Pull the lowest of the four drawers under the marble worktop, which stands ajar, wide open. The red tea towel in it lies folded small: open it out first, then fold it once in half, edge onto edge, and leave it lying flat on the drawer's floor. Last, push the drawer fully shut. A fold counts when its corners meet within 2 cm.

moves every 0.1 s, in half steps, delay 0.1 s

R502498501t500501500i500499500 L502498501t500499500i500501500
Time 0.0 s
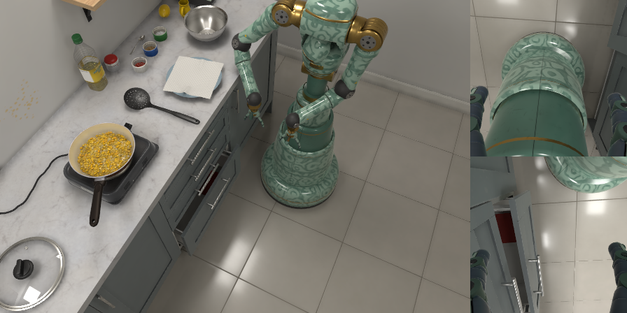C557 R506877540500600500589500454083t500451596i500549597e493793586 L546876508500600500411500546083t500550596i500451597e601810531

R500490491499500502500t500509500i500488500 L506492492497500501500t500490500i500512500
R495480478496500505500t500512500 L515480478495500506500t500488500
R489466462492500507500t500511500i500489500 L526468459490500511500t500489500i500511500
R485452447489500510500t500508499i500490499 L532456442487500514500t500492499i500510499
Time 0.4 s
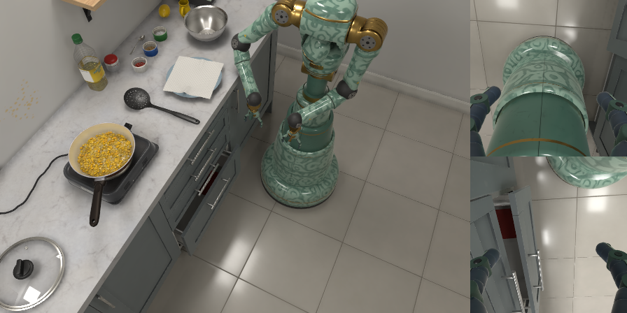C557 R504873535497600497589501454065t500462597i500537597e492792585 L549872503496600496411498546065t500538597i500462597e606811530

R480444438487500514500t500507500i500489500 L536448433484500515500t500494500i500511500
R480440433487500514500t500506500i500489500 L539444430483500517500t500495500i500510500
R476438434489500515500t500506500i500495500 L538440429482504516500t500495500i500505500
R472436436492498518500t500506500i500495500 L531438428480508515500t500494500i500504500e548492467
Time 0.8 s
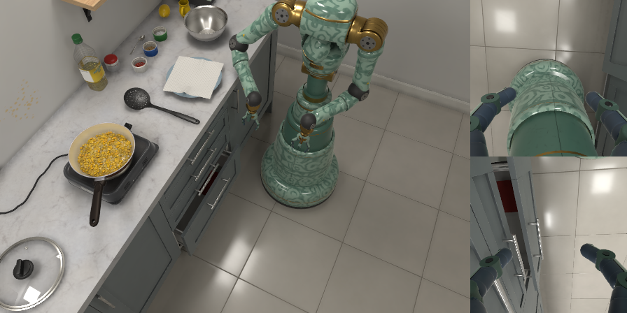C557 R499861521487598488589506454046t500469597i500527597e489791581 L557860487485597484412494547048t500532597i500473597e617811527

R464434439494498522500t500507500i500496500 L523434431480512515500t500501500i500507499e545488461
R459432441497498525500t500499500i500493499 L518432433478518514500t500488499i500525493
R457432445501496527500t500514497i500475492 L515432434478520514500t500498500i500499500
R457434447500496529500t500507499i500491498 L513432435478520514500t500497500i500494501
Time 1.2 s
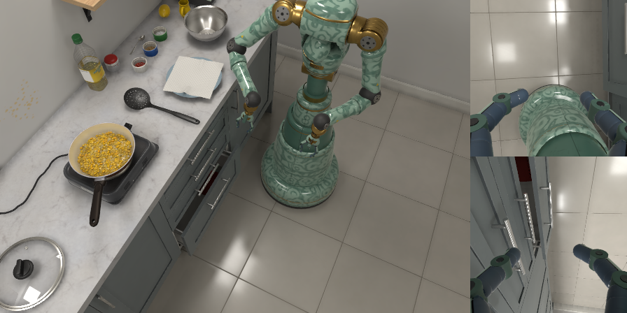C557 R490846508470594485587520456032t500475596i500518596e487789573 L561846472472591471419494559025t500523596i500487594e626808518

R454434448500496529500t500519495i500481493 L513430435475522515500
R454432448501496527500t500495501i500513503 L513430435475522515500
R458434449501498527500 L513434440477520511500i500498500
R460440453502498525500i500516504 L512438442479518512500
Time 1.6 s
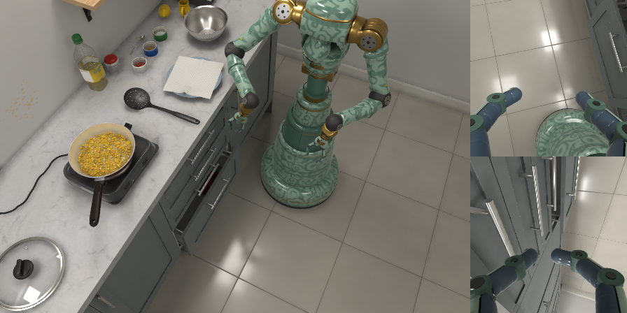C557 R480832496452586484582538458023t500481596i500515595e485786563 L563831458458582461430498571040t500525597i500475597e633803510

R469452463500498520500t500496501 L510450454484516510500
R480468477500498513500 L507466470489510506500e516482475
R489482490 L504482486494504504500
R497492496499500502500 L502492496
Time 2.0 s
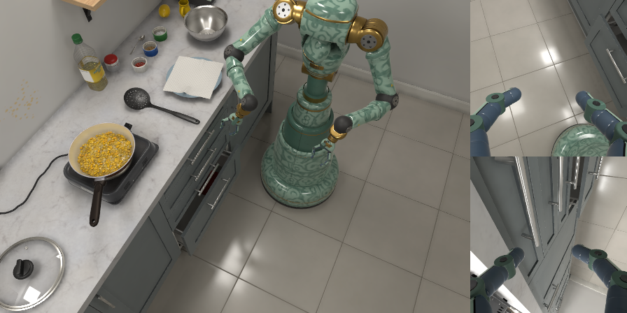C557 R475825490443581484578547459035t500477597i500522597e485784558 L564823450450576458436501577040t500525597i500475597e637799505

hold
R501500503
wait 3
R503498504 L503498504
hold
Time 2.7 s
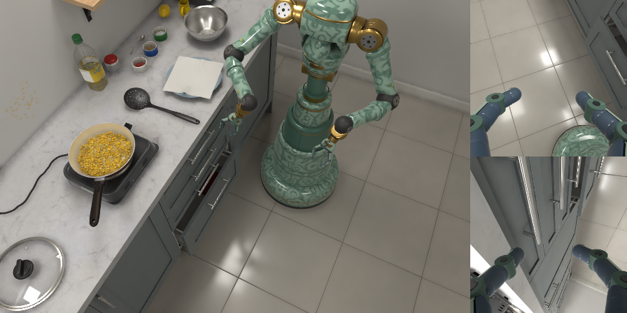C557 R474824490443581484578547459035t500477597i500522597e485784558 L564823450450576458436501577040t500525597i500475597e637799505

hold
hold
Re511512501
R502498501e527534504
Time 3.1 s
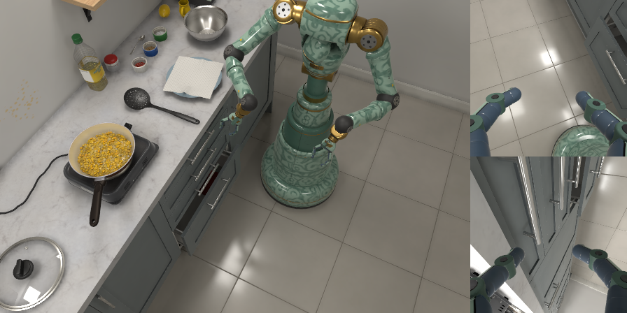C557 R475824490443581484578547459035t500477597i500522597e486785559 L564823450450576458436501577040t500525597i500475597e637799505

Re540546505 L501500503
Re547550504
Re553548500
Re559546497
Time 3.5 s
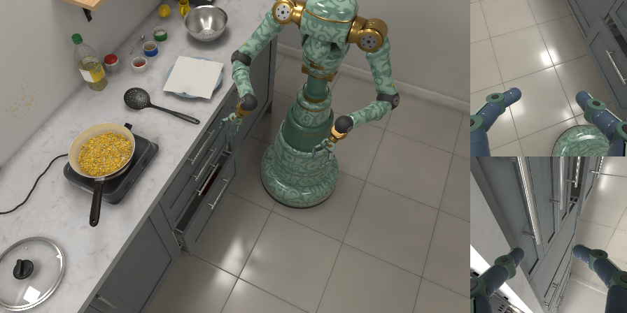C557 R475824490444581484579546459035t500477597i500523597e495795560 L564823451450576458436501577040t500525597i500475597e637799505

Re563542492
Re566538487
Re568532481
R499498502e562524480
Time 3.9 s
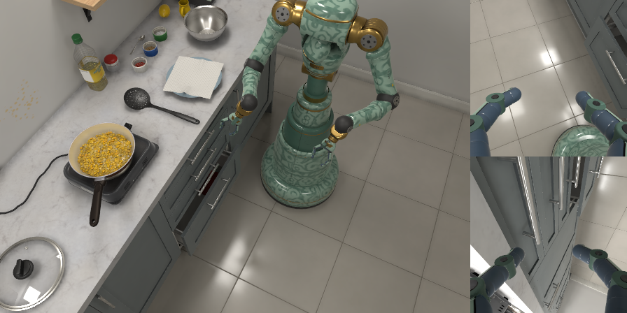C557 R475824490444581484579546459035t500477597i500523597e510803558 L564823450450576458436501577040t500525597i500475597e637799505

Re535512487
hold
hold
hold
R502504501 L499504502e495510502
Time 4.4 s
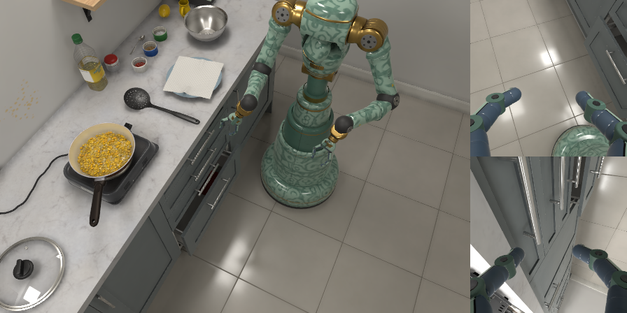C557 R474824490443581484578547459035t500477597i500523597e514805556 L564823450450576458436501577040t500525597i500475597e637799505

R501514503e490512502 L501514503e490524507
R501526503e486522502 L501526503e489536508
R499534502e486532502 L499534502e489546508
R501542503e488538501 L499542502e489552508
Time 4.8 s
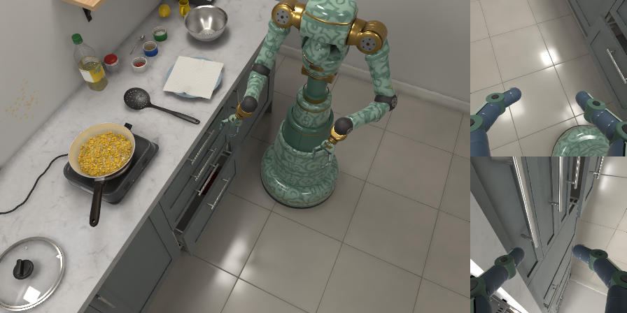C557 R475829490443581484578547459035t500477597i500523597e512810557 L564828451450576458436501577040t500525597i500475597e635807507

R501550503e490540502 L501550503e489552510
R501550503e490540502 L501548503e489550510
R501544503e491540500 L502542501e491548505
R500538500e492540498 L501540503e492546503
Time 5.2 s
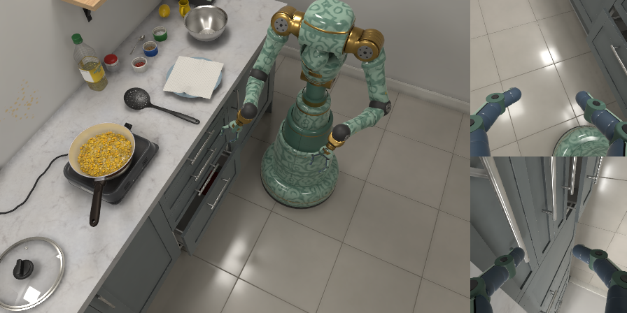C557 R475840490443581484578547459035t500477597i500523597e510819558 L564838451450576458436501577040t500525597i500475597e633818509

R500538500e492540498 L501540503e492546503
R501540503e494540499 L499540502e492546503
R501540503e494540499 L499538502e493544501
R501540503e492540498 L502540501e493544501
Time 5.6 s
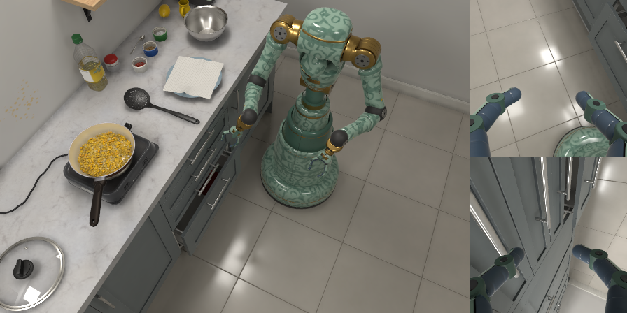C557 R475849490443581484578547459035t500477597i500523597e508828558 L564848451450576458436501577040t500525597i500475597e632828510

R501540503e492540498 L502542501e492546503
R499538502e493540497 L501538503e493546501
R500538500e493540497 L501538503e493546501
R502540501e492540498 L501540503e493546501
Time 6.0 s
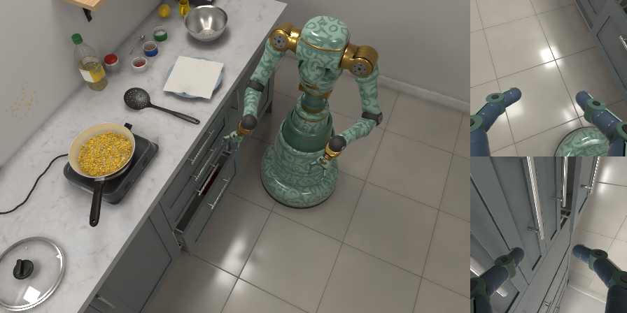C557 R474858490443581484578547459035t500477597i500523597e507836559 L564857451450576458436501577040t500525597i500475597e631838511

R501540503e492540498 L499540502e493546501
R501538503e492540498 L500538500e493546501
R502538501e493540497 L502538501e492546503
R500540500e493540497 L501538503e492546503
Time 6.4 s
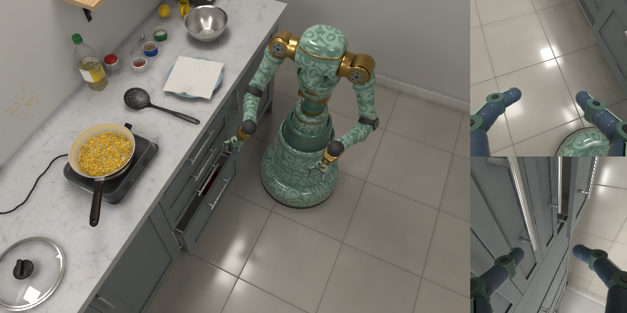C557 R475867490443581484578547459035t500477597i500523597e505845559 L564866451450576458436501577040t500525597i500475597e630848512

R499542502e492540498 L501542503e492546503
R501540503e489540499 L500540500e489546504
R501534503e487538499 L500534500e489546504
R500526500e486536496 L502526501e491546500
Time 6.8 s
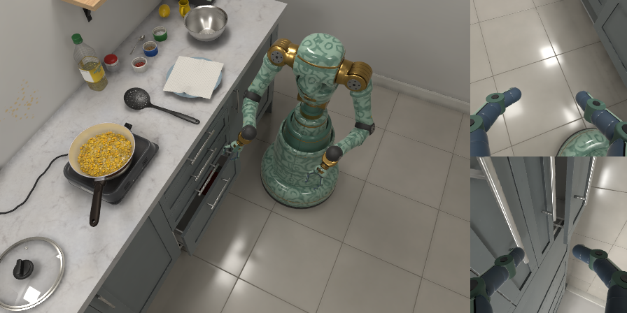C557 R475876490443581484578547459035t500477597i500523597e503854559 L564875451450576458436501577040t500525597i500475597e628858513

R500518500e486528496 L501518503e490536502
Re490510498 L499508502e489520504
R499500502 L499500502e499500497
R501504503 L501506503
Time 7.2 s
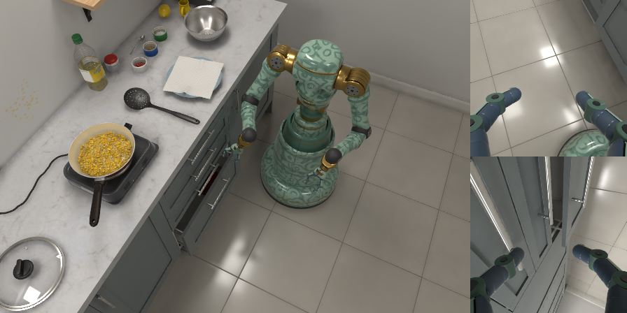C557 R475878490443581484578547459035t500477597i500523597e502857559 L564877450450575458436501577040t500525597i500475597e627862514

hold
hold
hold
R499500502 E514452
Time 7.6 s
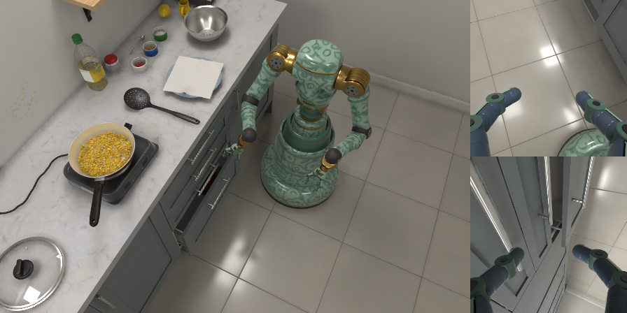C557 R475879490443581484578547459035t500477597i500523597e502857559 L564877451450576458436501577040t500525597i500475597e627862513

hold
hold
hold
hold
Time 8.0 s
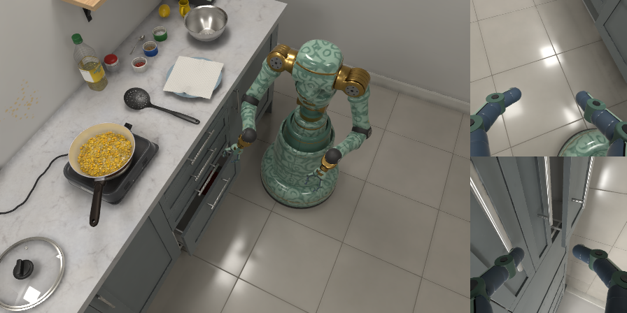C557 R475879490443581484578547459035t500477597i500523597e502857559 L564877451450576458436501577040t500525597i500475597e627862513

hold
hold
R501504503 L501504503
R501512503e494508499 L501512503e491516504
R502524501e489520499 L499524502e488530505
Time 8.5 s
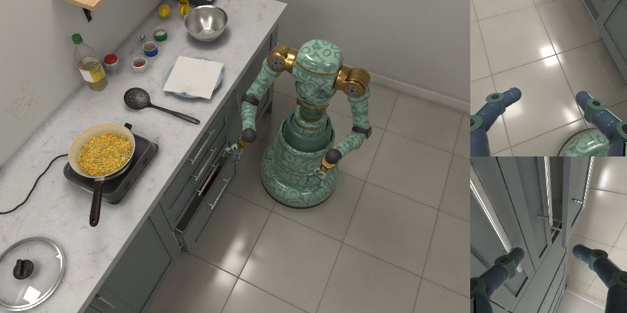C557 R475880490443581484578547459035t500477597i500523597e501858559 L565879451450576458436501577040t500525597i500475597e627863514

R496536503e488532498 L497532501e487540502
R497502501 L498502504e503498499
hold
hold
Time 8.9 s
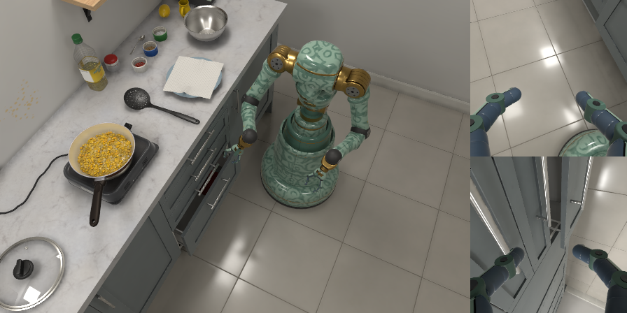C557 R475881490443581484578547459035t500477597i500523597e501858559 L565879451450576458436501577040t500525597i500475597e627864514

hold
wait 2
Re512506495
hold
Re516508495
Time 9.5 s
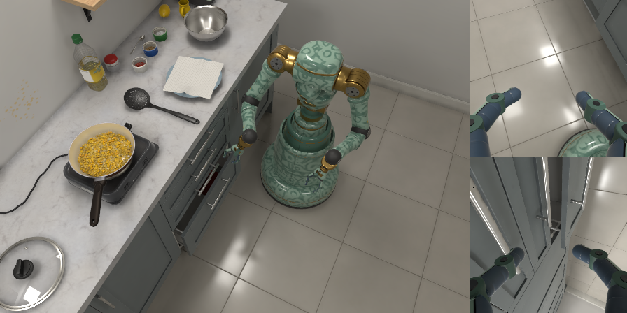C557 R475881490444581484578547459035t500477597i500523597e503859559 L564879451450576458436501577040t500525597i500475597e627864514

L502498501
hold
hold
hold
E500493
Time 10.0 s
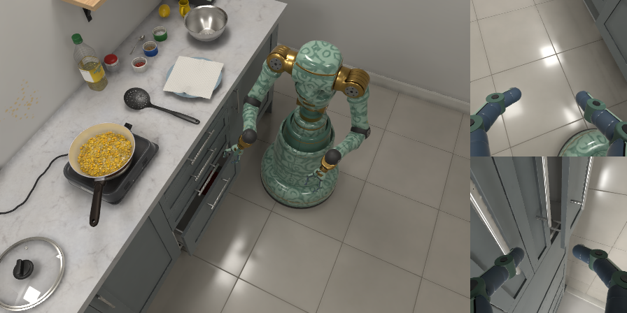C557 R475881490443581484578547459035t500477597i500523597e504860558 L564879451450576458436501577040t500525597i500475597e627864514

E500470
E500439
E500411
E500399
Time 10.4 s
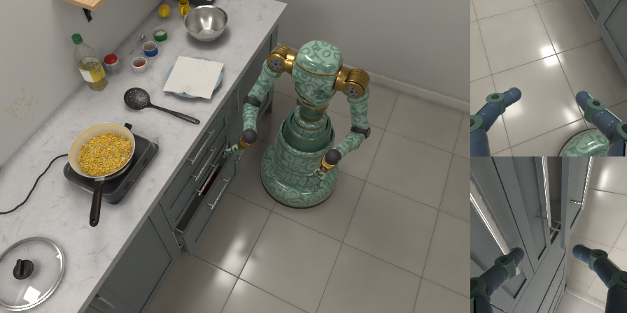C557 R475881490443581484578547459035t500477597i500523597e504860558 L564879451450576458436501577040t500525597i500475597e627864514

E500407
E500435
hold
hold
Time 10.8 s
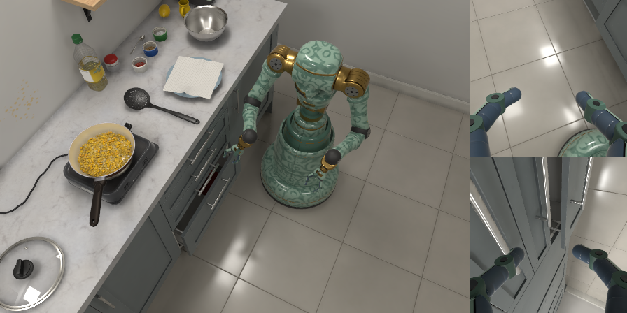C557 R475881490443581484578547459035t500477597i500523597e504860558 L565879451450576458436501577040t500525597i500475597e627864514

hold
hold
hold
hold
R499496486503502499500
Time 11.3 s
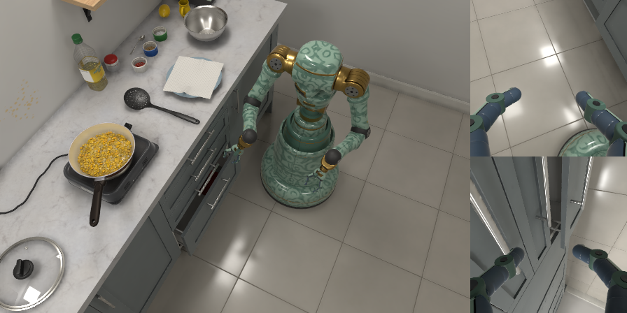C557 R475881490443581484578547459035t500477597i500523597e504860558 L565879451450576458436501577040t500525597i500475597e627864514

R494494465505502498500
R490492443506504497500
R487490430509506496500
R488490428510506494500
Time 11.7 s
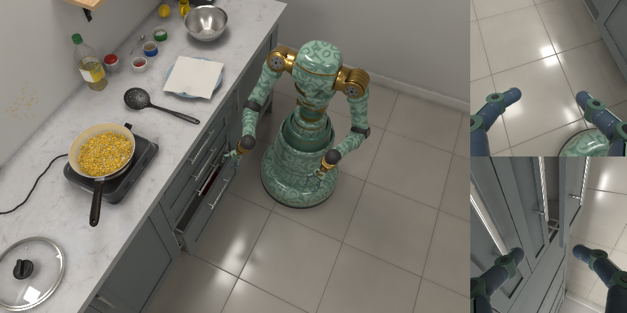C557 R473880478445583490578547459035t500477597i500523597e504856544 L564879451450576458436501577040t500525597i500475597e627864514

R492490435510504494500
R494492452506504497500
R495494470503502499500
R498496487
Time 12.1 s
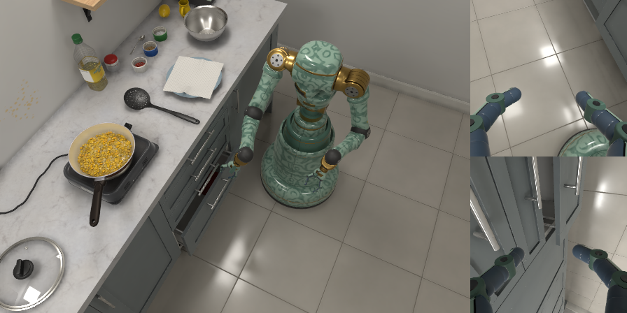C557 R471878467447585496578547459035t500477597i500523597e505849531 L564879451450576458436501577040t500525597i500475597e627864514

hold
R501498503500500500500
hold
L501500503
R499504502 L501506503
R499514502e497514496 L501514503e490518502
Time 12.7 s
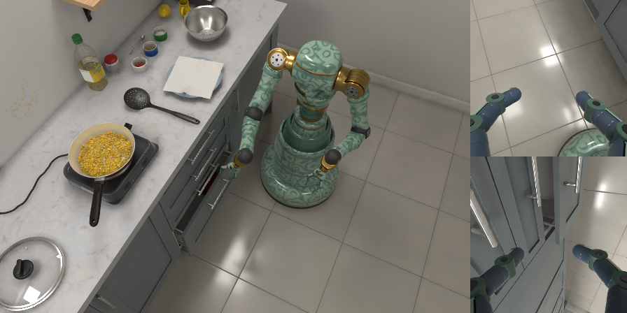C557 R471879467447585496578547460035t500477597i500523597e505849531 L565880451450576458436501577040t500525597i500475597e627864515

R501526503e495528497 L500524500e487534502
R501534503501500498500e493538496 L500534500e487542502
R502542501e493540496 L501542503500500500500e489544503
R502550501e495544497 L501550503e490546506
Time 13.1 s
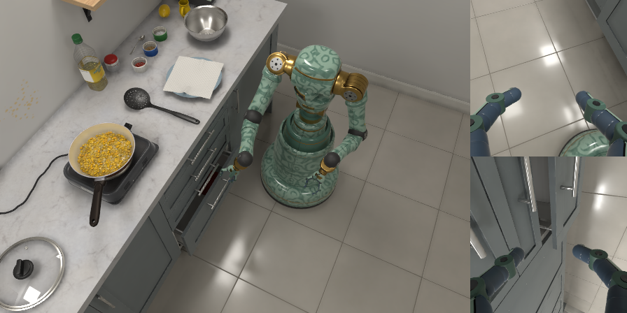C557 R471887467448585497579547460035t500477597i500523597e504857531 L565888451450576458436501577040t500525597i500475597e625872516

R501548503e496546498 L501548503e491546504
R501542503e495546497 L501542503e490544502
R499540502e493544496 L500540500e491544500
R499540502e493544496 L500540500500500500500e492544498
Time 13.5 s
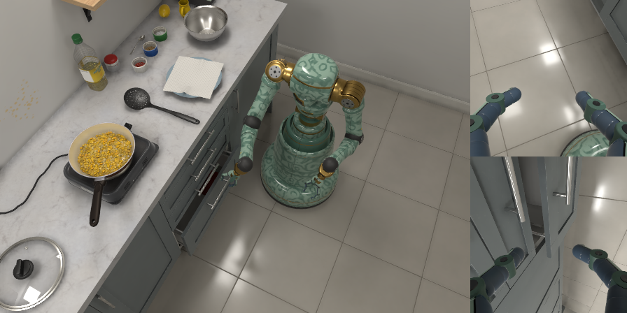C557 R471897467448585497579547460035t500477597i500523597e503867531 L564898451450576458436500577040t500525597i500475597e623882517

R501540503e495544497 L502540501e494544499
R502538501e495544497 L501538503e494542499
R502540501e495544497 L501540503e494542499
R501540503e495544497 L500542500500500500500e494544499
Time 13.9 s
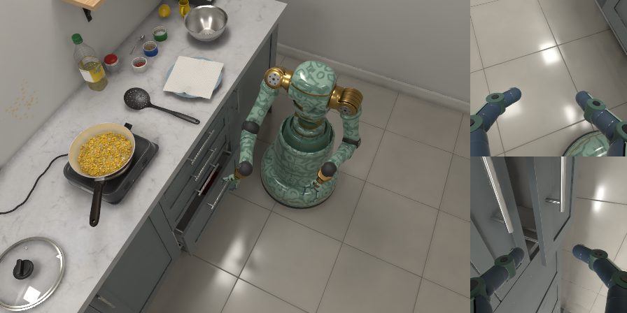C557 R471906467448585497579547460035t500477597i500523597e501877531 L565907451450576458436500577040t500525597i500475597e622891518

R499538502e493544496 L500538500e494542499
R500538500e493542496 L501538503e494542499
R502540501e495544497 L501540503e493542501
R501538503e495544497 L502538501e494542499
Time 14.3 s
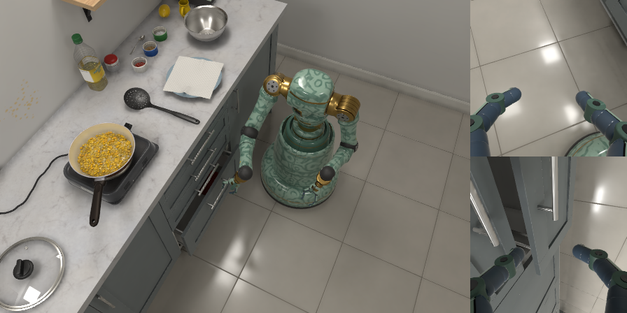C557 R471916467448585497579547460035t500477597i500523597e500887531 L565916451450576458436500577040t500525597i500475597e621900519

R499536502e493544496 L500536500e494542499
R500536500e493544496 L500536500e494542499
R502538501e493544496 L500540500e494542499
R501536503e493544496 L501538503e493542501
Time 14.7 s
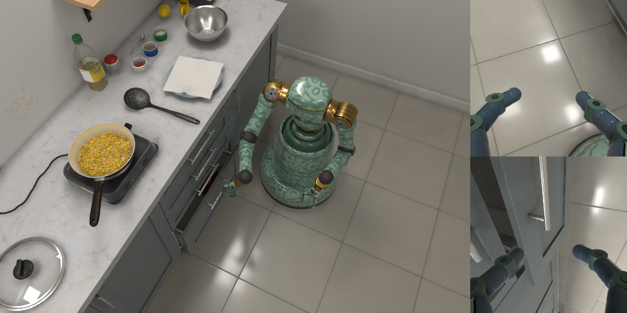C557 R471924467448585496579547460035t500477597i500523597e498897531 L565925451450576458436500577040t500525597i500475597e620910519

R501536503e493544496 L501536503e493542501
R500534500e490542497 L500534500e491542500
R500528500e489540494 L500528500e490542497
R499516502e489532494 L500518500e490536497
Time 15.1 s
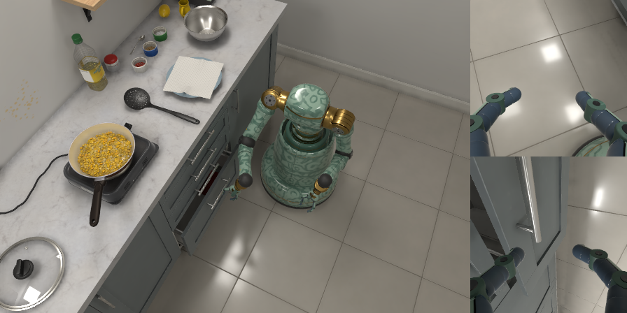C557 R471932467448585497579547460035t500477597i500523597e496907531 L564933451450576458436500577040t500525597i500475597e619919519

R502504501499500502500e493514496 Le491520500
hold
hold
R499502502
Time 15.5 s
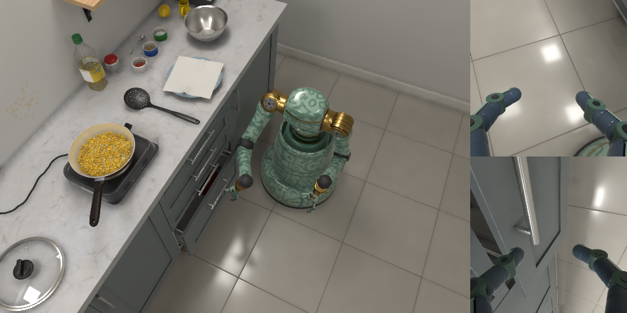C557 R471932467447585496578547460035t500477597i500523597e495908530 L564933451450576458436500577040t500525597i500475597e618921519

hold
hold
R491508509
R479520518
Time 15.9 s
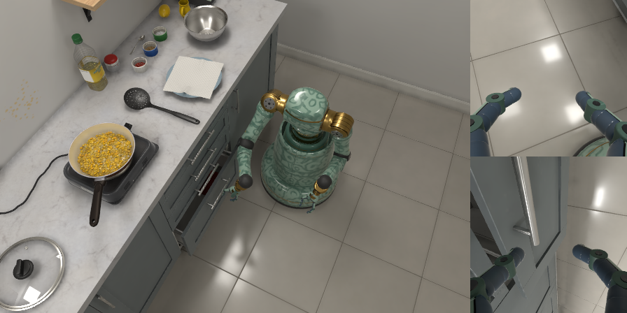C557 R470933468447585496578547460035t500477597i500523597e495909531 L564933451450576458436500577040t500525597i500475597e618921519

R467532528
R460540533
R463540528
R472534515
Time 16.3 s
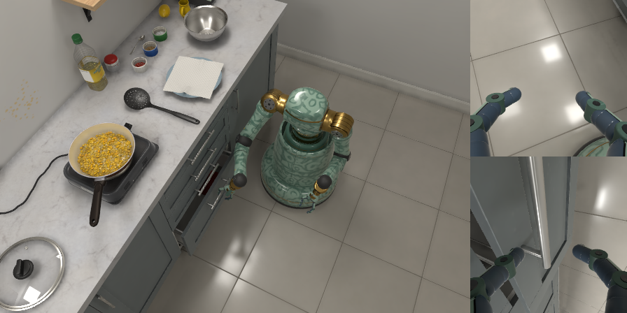C557 R463941473447585496578547460035t500477597i500523597e492910538 L564933451450576458436500577040t500525597i500475597e618921519

R479528505
R483526502
R484524501
R487522500
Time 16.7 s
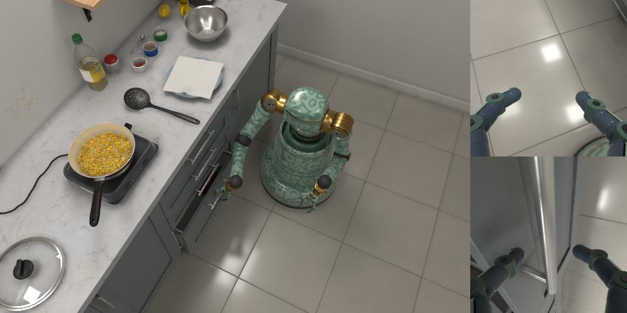C557 R458947474447585496578547460035t500477597i500523597e492909538 L564933451450576458436500577040t500525597i500475597e618921519

R493514501
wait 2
Rt500503500i500498500
Rt500505500i500495500
Rt500505500
